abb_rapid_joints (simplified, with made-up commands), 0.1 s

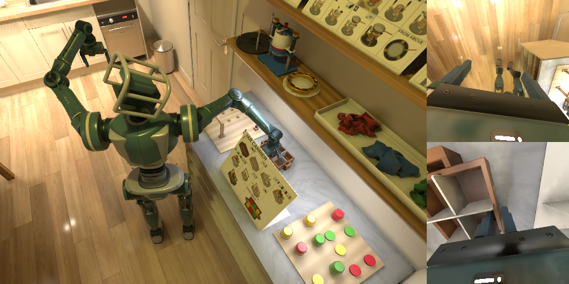R joints 79 45 118 92 99 70 14, 48 -657 30, 0 0 -100, -44 90 0, 21. L joints 113 35 -84 65 100 -115 33, 530 262 418, 0 0 -100, 0 -100 0, 110. Torso joints 474. Base. Camera -757 -210 1274, 61 -9 -79, -13 -99 1
T_ROB_R: MoveAbsJ [79.4,44.9,117.5,91.9,98.7,70.3,13.6], v10, fine, tool0;
T_ROB_R: g_MoveTo 20.6;
T_ROB_L: MoveAbsJ [113.2,35.3,-84.1,64.9,99.9,-115.2,32.9], v10, fine, tool0;
T_ROB_L: g_MoveTo 110.0;
Set_torso [473.6];
Set_base [0.0,0.0,0.0];

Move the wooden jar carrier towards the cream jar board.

T_ROB_R: g_MoveTo 0.3;
Set_base [0.0,0.1,0.0];
